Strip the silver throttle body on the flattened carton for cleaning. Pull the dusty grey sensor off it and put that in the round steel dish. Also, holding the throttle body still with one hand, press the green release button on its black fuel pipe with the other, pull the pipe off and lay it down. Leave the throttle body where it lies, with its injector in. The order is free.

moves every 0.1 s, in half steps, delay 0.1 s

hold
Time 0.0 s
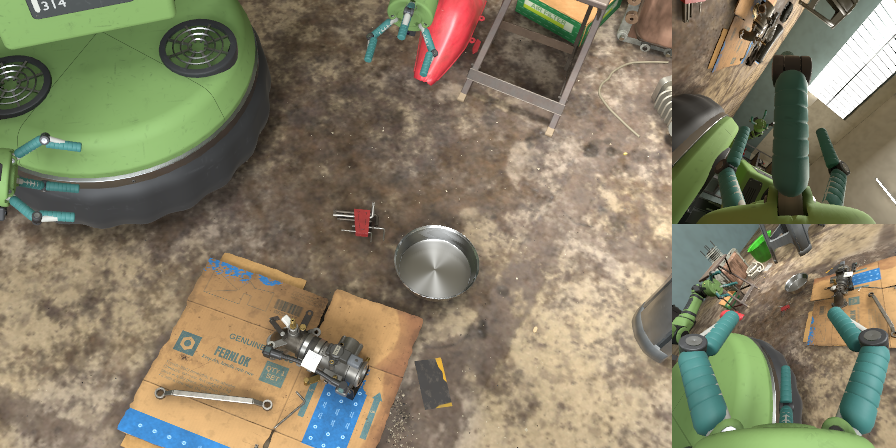C557 R408738422596528508509498400102e305747462 L528751498473516405585458469102e475745566

R500504500 L500504500
R500514500e500514500 L500514500e500514500
R500524500e500524500 L500524500e500524500
R500524500e500526500 L500524500e500526500
R500512500
hold
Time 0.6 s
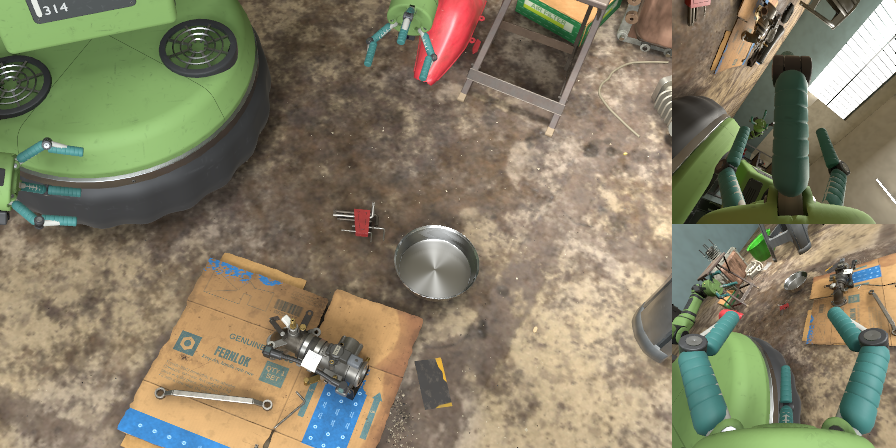C557 R408742422596528508509498400102e305750462 L528755498473516405585458469102e475748566

hold
hold
R512504495492502504492 L499504489505508488493
R525510489485502506485 L495508475510518475487
R545516483475504511500 L491512454515528453500
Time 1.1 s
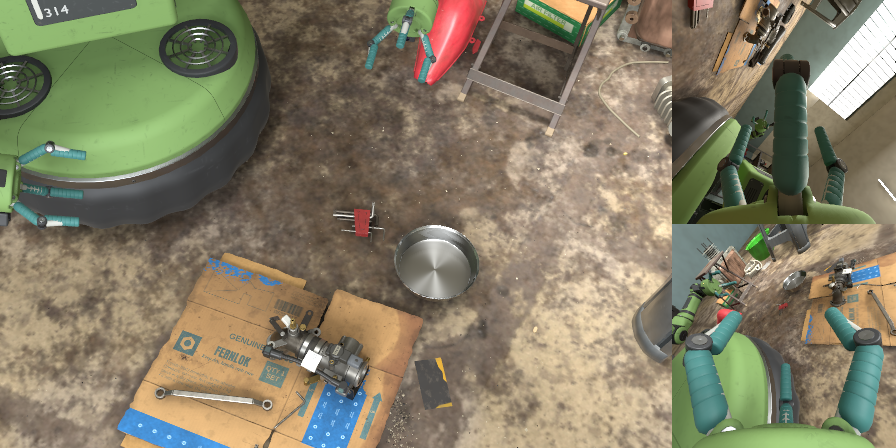C557 R410742422595529506508495400087e306751461 L528755497470519406582454465089e476748566

R557520477469506513492 L489514441517536439493
R567522475463506516500 L488514430514542429500
R570522475462506515492 L487514427513544428494
R571522473462504515500 L487512425510546428500
R571522473465504515493 L485510423506548430494
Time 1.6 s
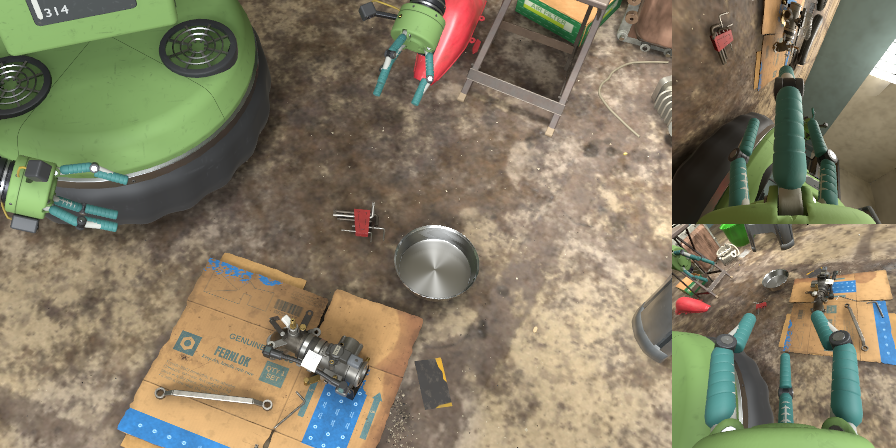C557 R423747417592539495507471404071e316754453 L525758483461546420539429441076e487745561

R571520473465502515500 L485508420503550430500
R572522476466502516492 L485506420500550430493
R572522476466502516500 L485504418499552432500
R573522477467502515492 L483502416499552432494
R572522476467500515500 L483502414498554433500
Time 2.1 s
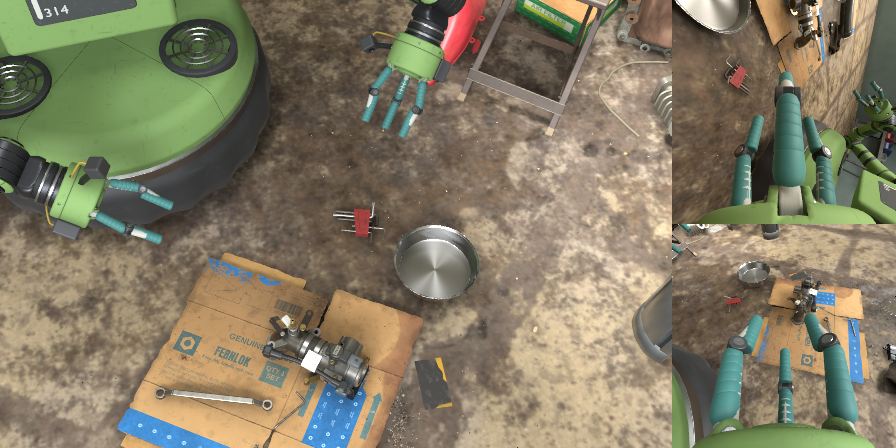C557 R438751411587546483510450414048e331756447 L522760465462567436477426437056e500741553

R572522476469500513493 L483500411495554434493
R572524476469500513500 L482500408495556434500
R572524479469500513492 L481498404495556434494
R572526479470500514500e563492480 L479496400495556434500
R570526478470500514494e559486476 L479496397495554437495
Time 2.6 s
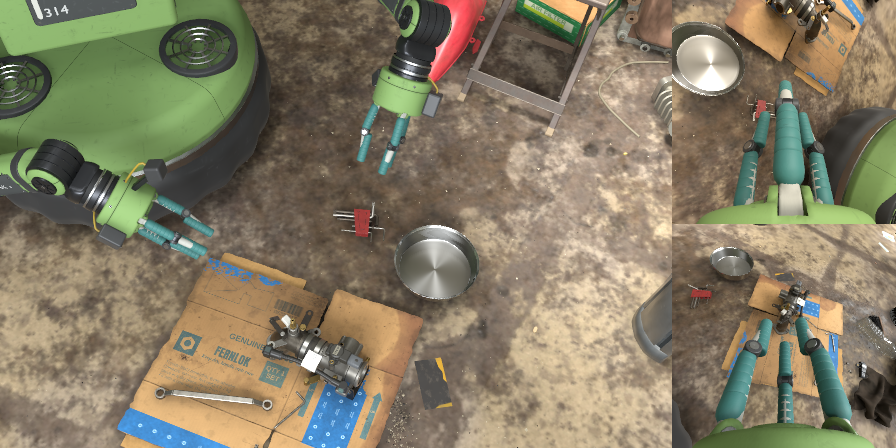C557 R452756407583549474515434426032e343757444 L518760448473580446428446456043e511735544

R565524478473500514500e553480474 L482496399496550439500
R561524480474500512500e552484481 L484498406497546443500e537462408
R559524481476500514500e552480481 L483498404499542442500e509512391
R562528478473498514500e557482485 L481500391500544438500e487544368
R565530478473498517500e561480488 L476504374503546433500
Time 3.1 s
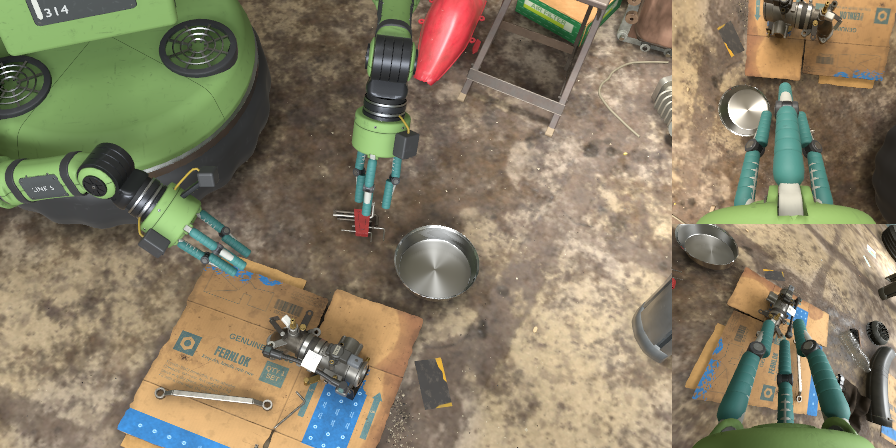C557 R467762402578551463524422442026e357753439 L514760425495588453401489491037e520727520

R566534477472498516500e564476488 L474506362509546430500
R566534477472500518500e567474491 L474514355516542430500
R564538475472500518500 L474524352525540432500
R559536476473498520500 L478536363528534440500
R551534479478498518500e561472498 L483542382531530453500
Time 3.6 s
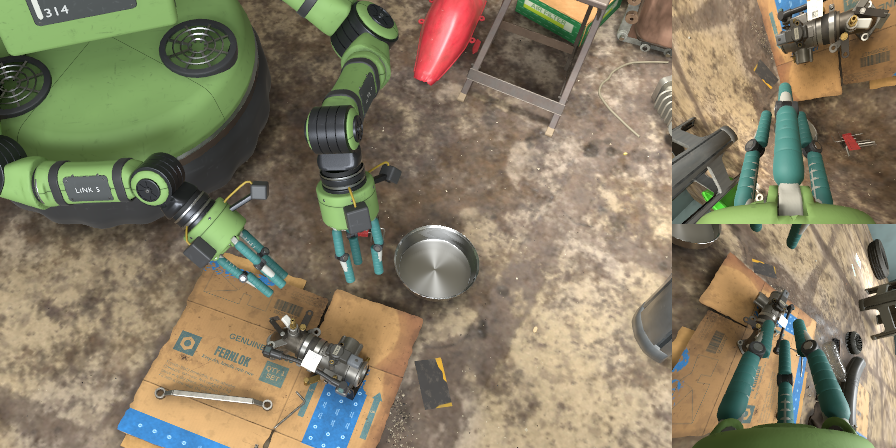C557 R481769397571552453535416459026e372748438 L510764396524589462410535524037e510731484

R538528482482498516500 L488542410525522466500
R527522489485500511500 L492536437519516480500
R516516493491500508500 L494526464510508490500
L496514483505504497500
hold
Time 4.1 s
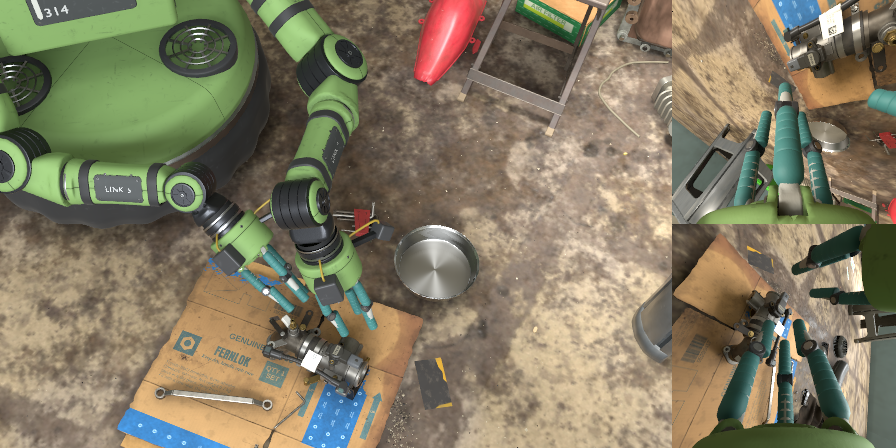C557 R487773395567553448542415468026e380744438 L509770383535589471420544540037e499728468

hold
R498500499 L498500499
hold
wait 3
Re497486485
R502500501e496478476
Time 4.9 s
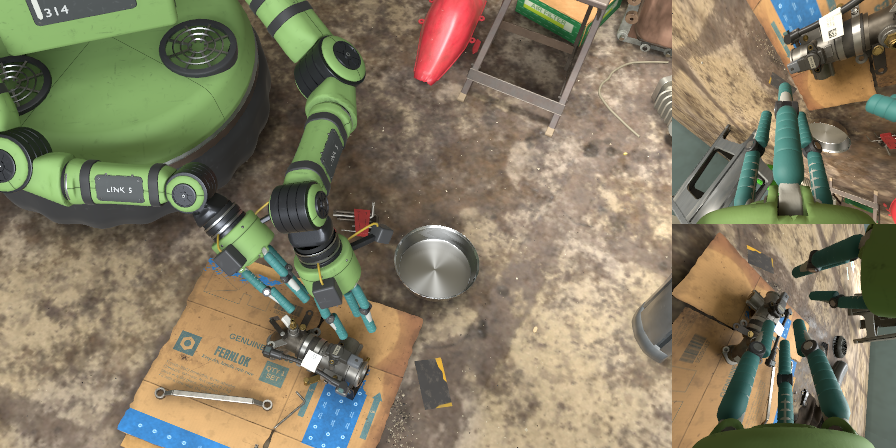C557 R487773395567553448542415468026e379744438 L509770383535589471420544540037e499728468

R501504496502500501500e499472473 L498506496
R501516480505502504500e510476485 L493518489500502500500
R502530466506506508500e522478495 L487532481500504500500
R506546461506506508500e535482505 L485544477502506501500
R512554466505504507500 L485550477
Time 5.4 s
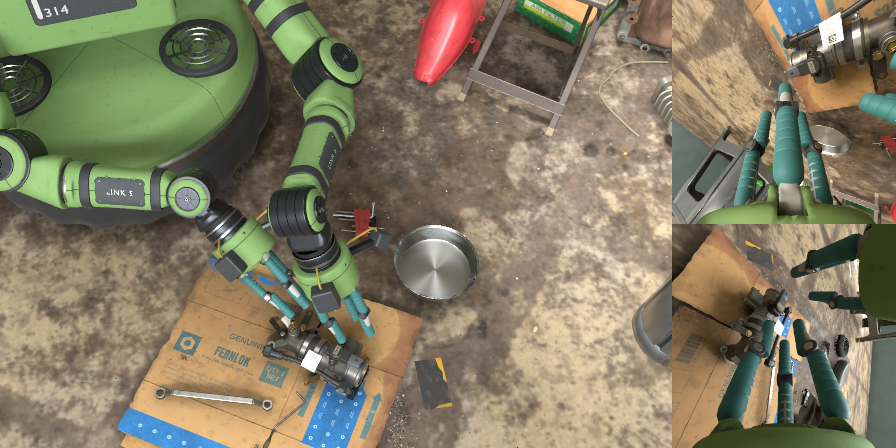C557 R487776391565556448544417465026e382739435 L508773381534589470420544541037e497729466

R512556473 L491548482
R513552485 L495544488500502500500
R510544490 L501540493
R509538495 L502534494
R507532495 L505528497
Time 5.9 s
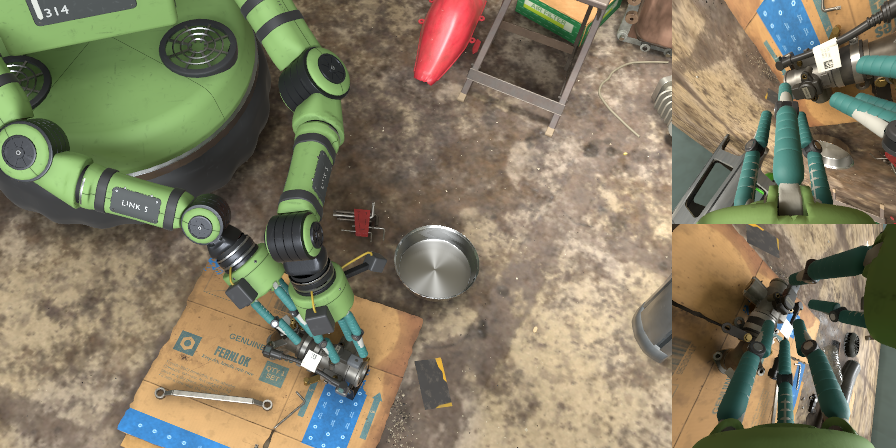C557 R489787386563558449545419463026e390738439 L506783378533590470421543543037e492731464

R505530497 L504524498
R501526498 L503522497
R500524500 L503522497
R497522503 L503520497
R496520502 L504518498
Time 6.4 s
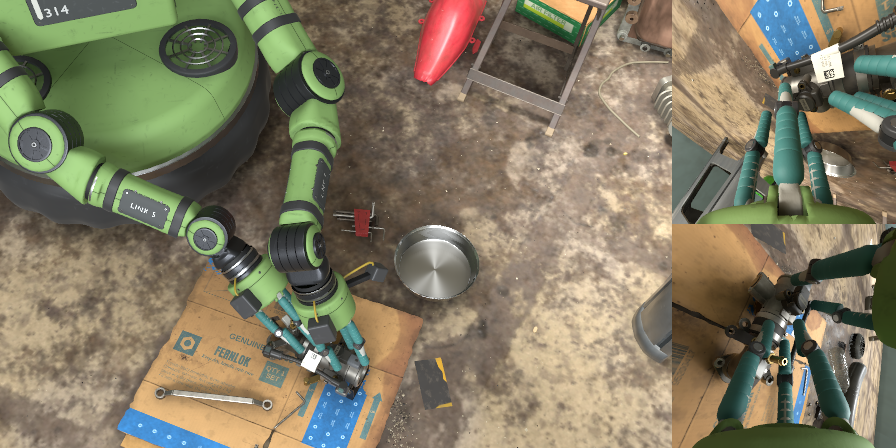C557 R490792386563558448545418464026e393737442 L507788377533589470421544543037e490732463

R495522503
hold
hold
hold
hold
L500504500
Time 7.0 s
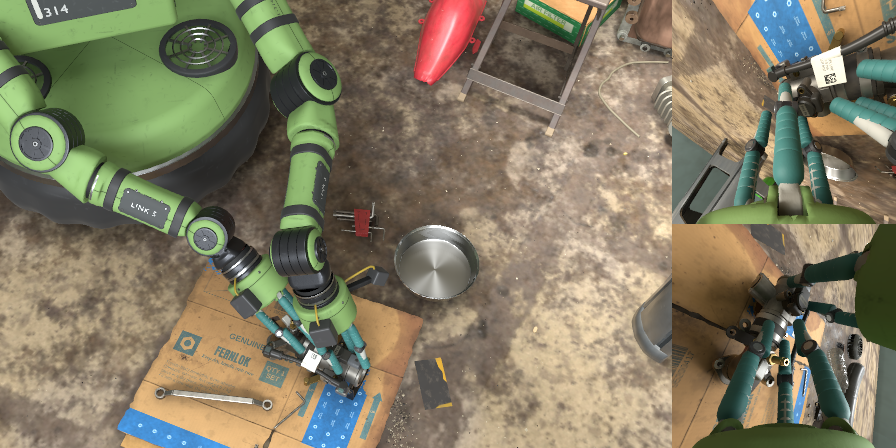C557 R490792386564556448544417465026e393738442 L507790377533589470421544543037e490732463

L500506500
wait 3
L500504503500496500500
L501502506498494499462
hold
hold
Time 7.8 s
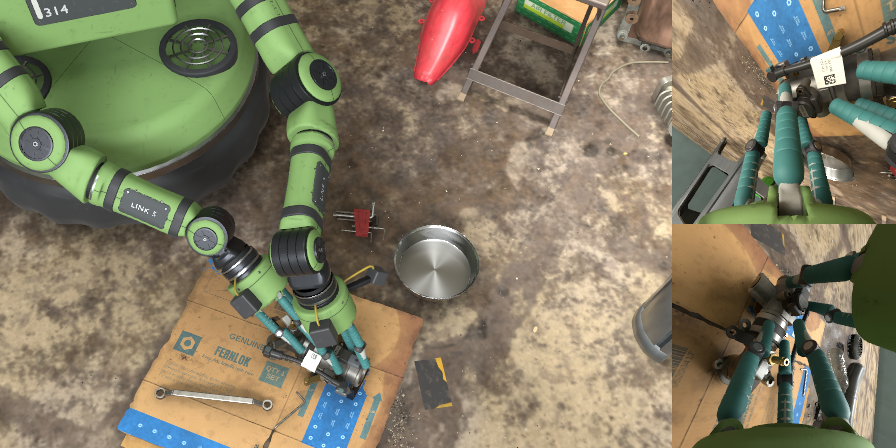C557 R490792386564556448544417465026e393738442 L507790377534589470420544541032e490733464

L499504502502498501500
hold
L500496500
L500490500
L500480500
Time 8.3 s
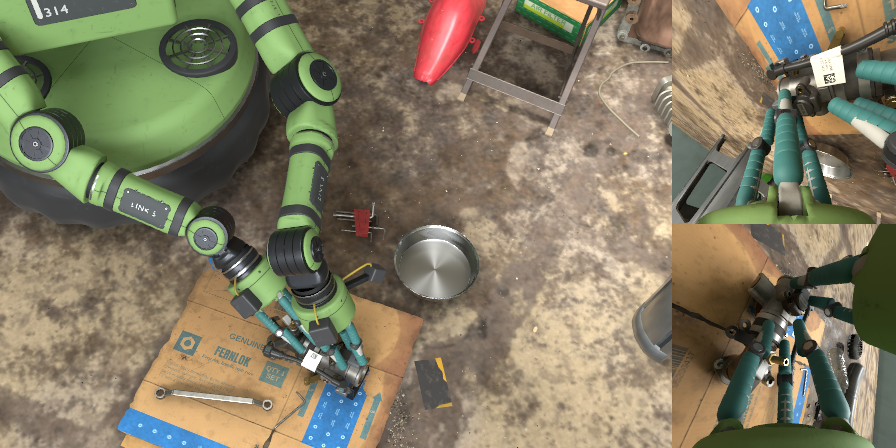C557 R490792386564556448544417465026e393738442 L507789378535589471420545540023e490732464

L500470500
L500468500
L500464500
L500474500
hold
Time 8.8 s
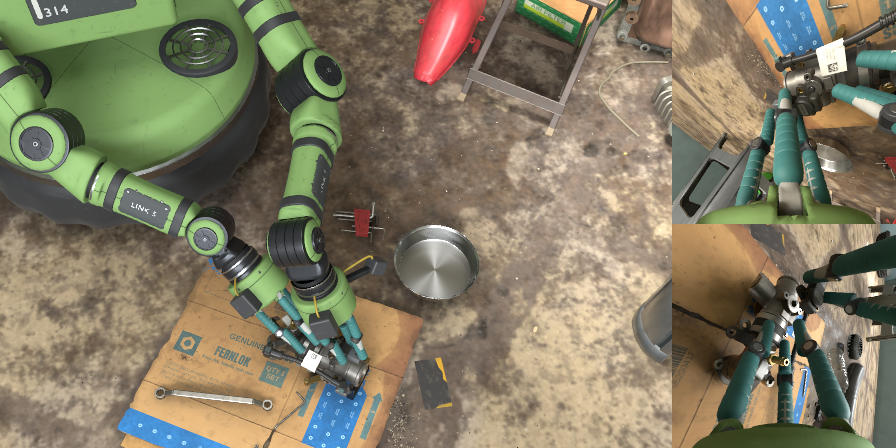C557 R490792386564556448544417465026e393738442 L507782378535589471420544540024e492730464

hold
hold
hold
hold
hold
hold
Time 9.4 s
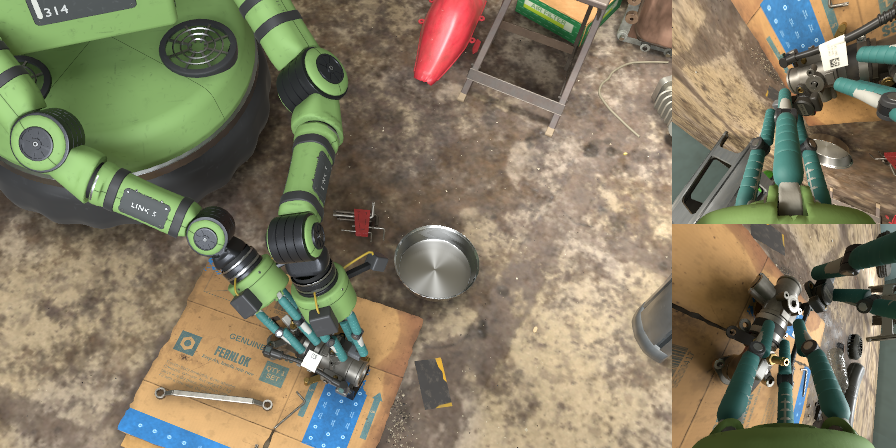C557 R490792386564556448544417465026e393738442 L507781378535589471420544540023e492730464

L517502514
L536502532501500498500
L565502556504500498500
L581504572
L595508586507500498500
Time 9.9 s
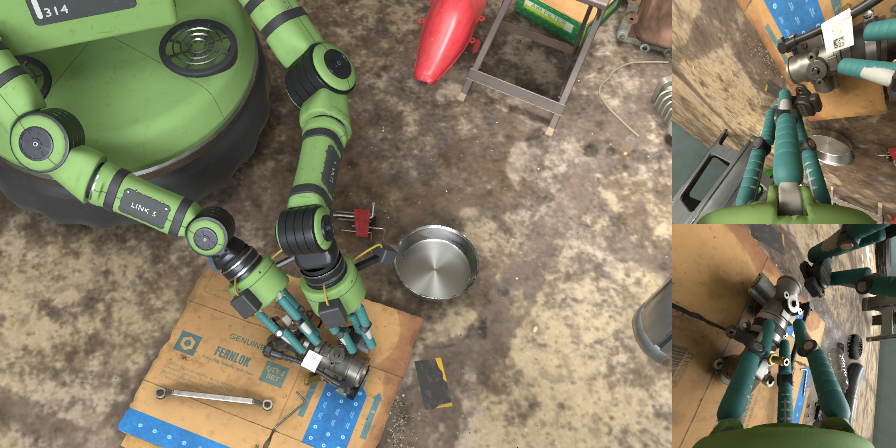C557 R490792386564556448544417465026e393738442 L514781383536589472420545540022e499731471

L597512593
L592524599507500498500
L585532601505500497500
L578544603505500497500e550494593
L573550604505500497500
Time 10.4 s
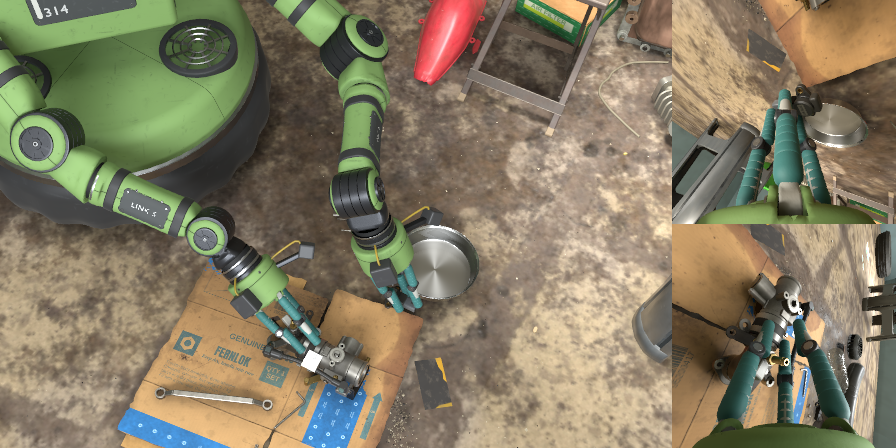C557 R490792386564556448544417465026e393738442 L533784403537589475421545542022e512732490

L567554604507500498500
L561554599
L551546583504500498500
L539536563
L522522536503500500500
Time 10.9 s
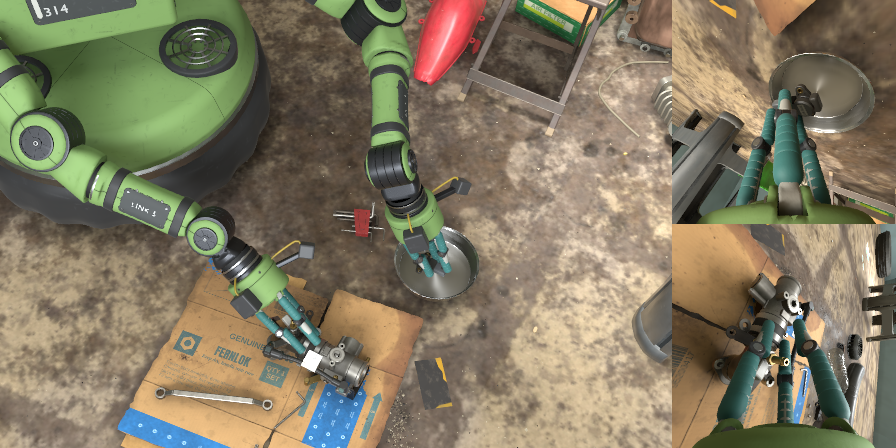C557 R490792386564556448544417465026e393738442 L545793422539589477422545543022e517730504

L512512517
hold
hold
hold
hold
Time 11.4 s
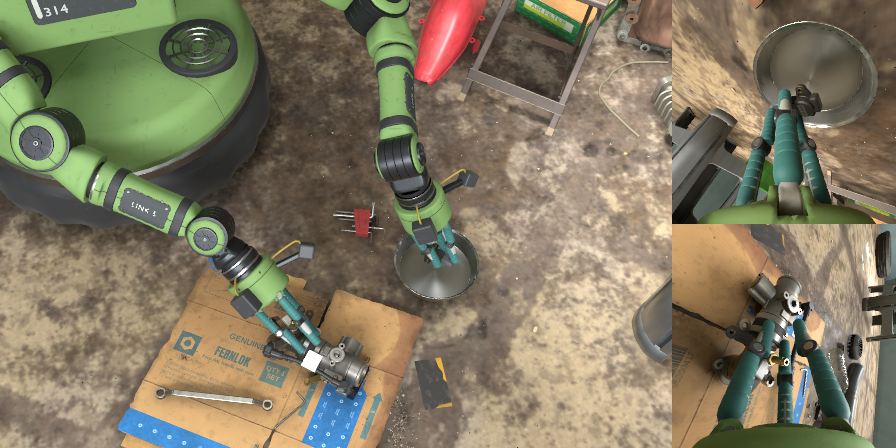C557 R490792386564556448544417465026e393738443 L548796427539590478422545544022e518730507

hold
hold
L498504499
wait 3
L500522500
L499540502
L499554502
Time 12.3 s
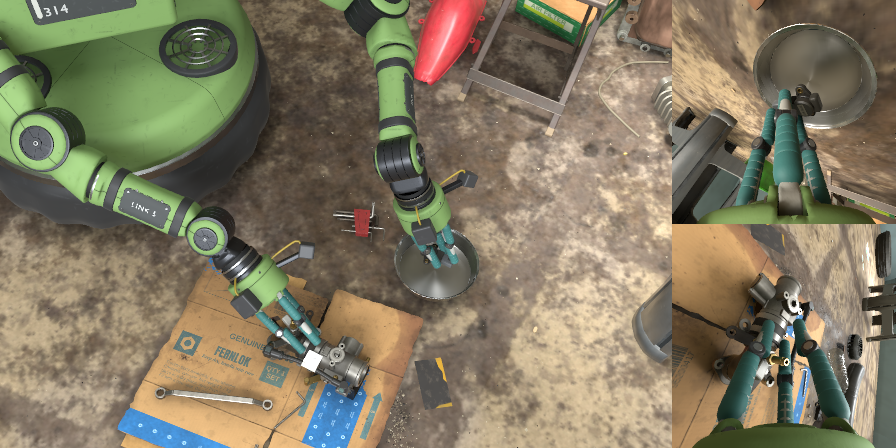C557 R490792386564556448544417465026e393738443 L548797426539590478422545544022e518731506

L499552502
L500544500
L500534500
L500522500
L500512500500500500514
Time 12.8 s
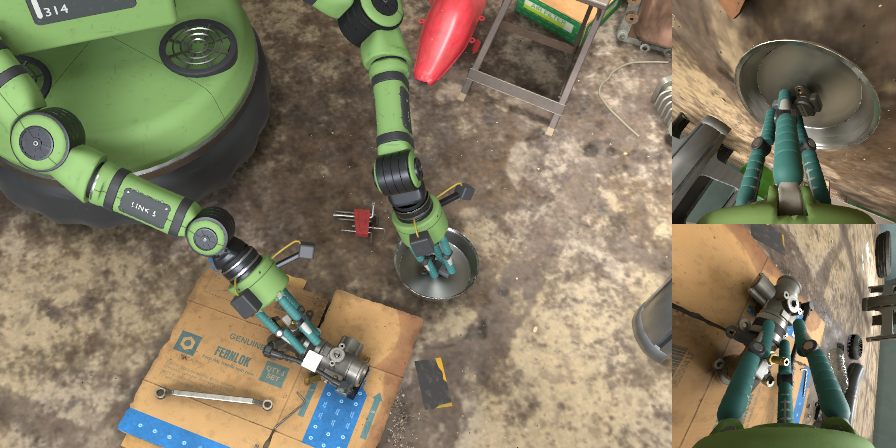C557 R490792386564556448544417465026e393738443 L548806427539590478422544544022e515734505

hold
hold
hold
hold
hold
L500480500
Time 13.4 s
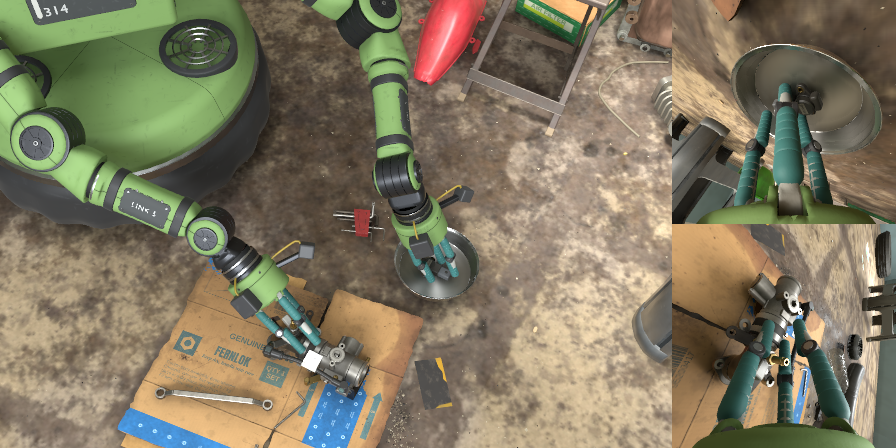C557 R490792386564556448544417465026e393738443 L548807427539589478422545544036e515734505

L498456499
L490428487500504500500
L477420471500508500497
L457430442498514499500
R493522502505502504496 L438448418498518499500
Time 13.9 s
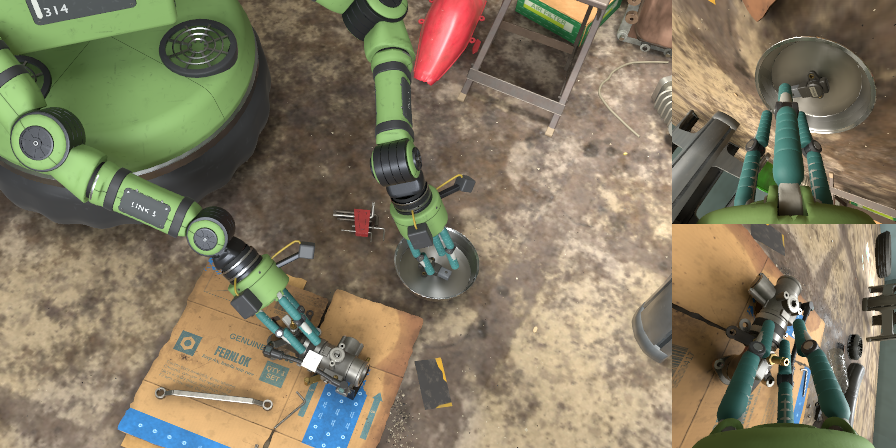C557 R490792386564556448544417465026e393738443 L545793423538589476424545546036e518730505

R493524502 L425466399498524496500
R493526502e506496499 L420472393498526496500
R492530504e506496499 L418474389498526496500
R492532504e506496499 L417476390497526497496
R492534504e508498506 L417476387497526497500
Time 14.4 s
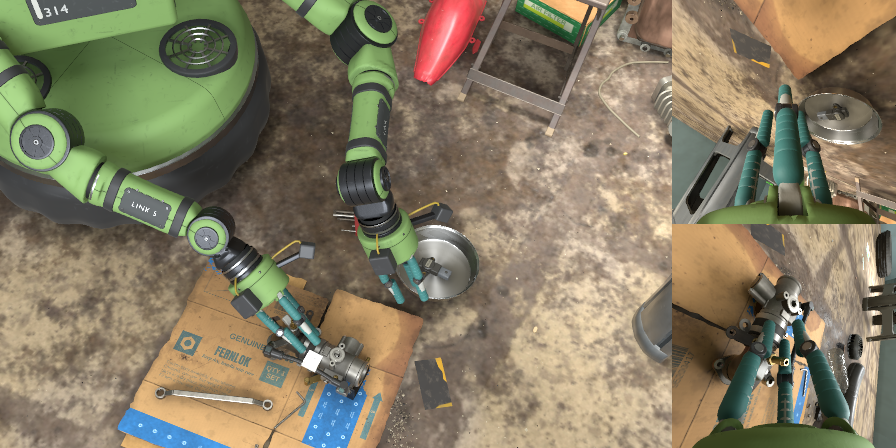C557 R491792386564556448544417465024e393737442 L529786401536588468434548558029e511733488

R491538505e509498508 L417478390497528497500
R491540505e511498509 L418480391497526497500
R491542505e512496510 L422484397497526497500
L426500408497522497500
L431516420498518499500
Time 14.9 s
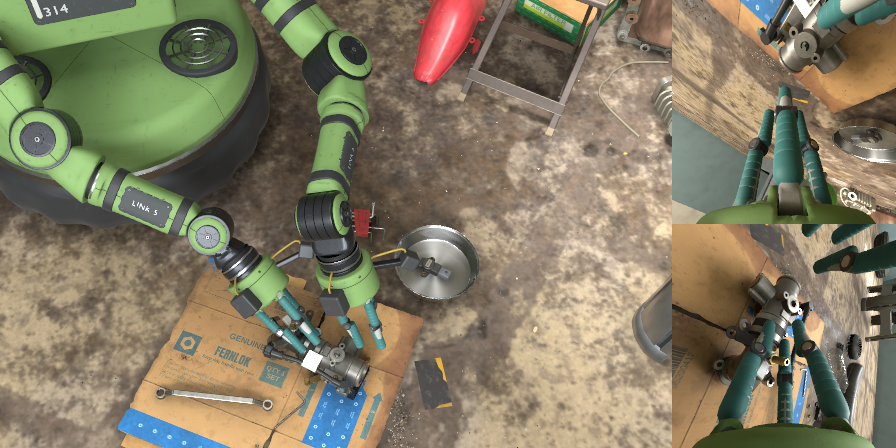C557 R490792386564555447544417466024e393736441 L512781378531586460447551568029e500731471

L443532437498514499500
R500508500502500501500 L511504512502498501500
hold
hold
L507500511
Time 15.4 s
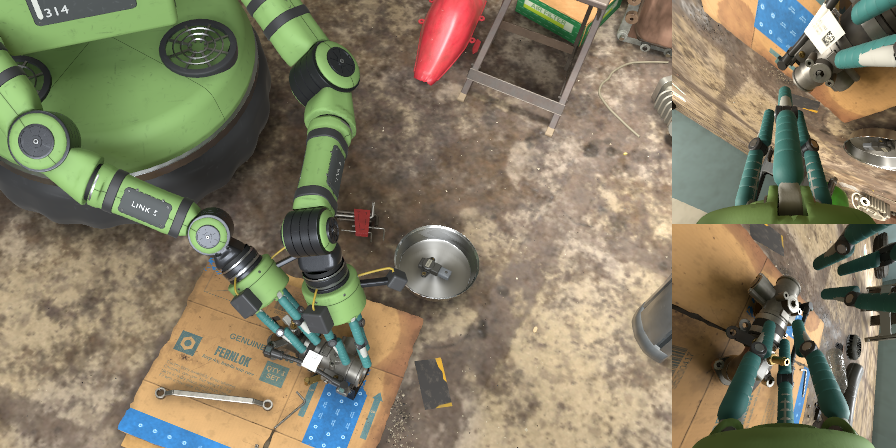C557 R491792386565555447544417466023e393736440 L510782376530586459449551570029e498731469

hold
L502504501
R497514500 L495506493500500500500
R496518502 L489510485500502500500
R495522503503502503500 L482514480500504500500
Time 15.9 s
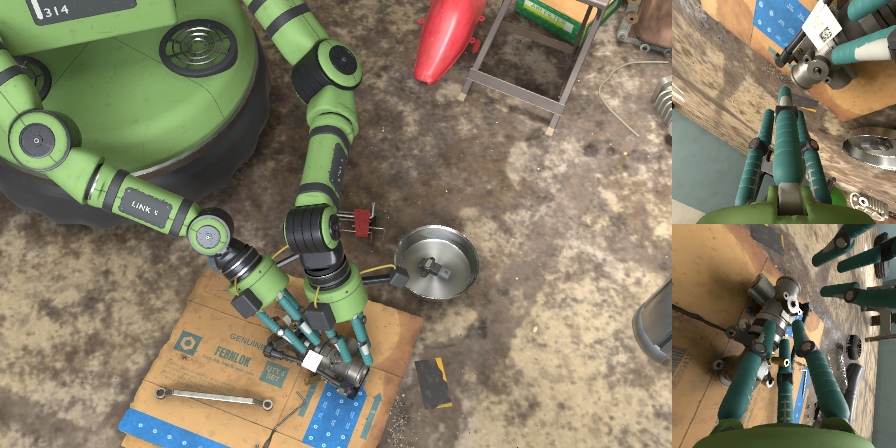C557 R491792386565555447544417466023e393736441 L510782376530586460449550569029e498731469

R493528502506502502500 L479516478500504500500
R492532504 L478518477498504499500
R491536505507502504500 L479518478498504499500
R491540505 L481520479500506500500
R488544505 L484516482
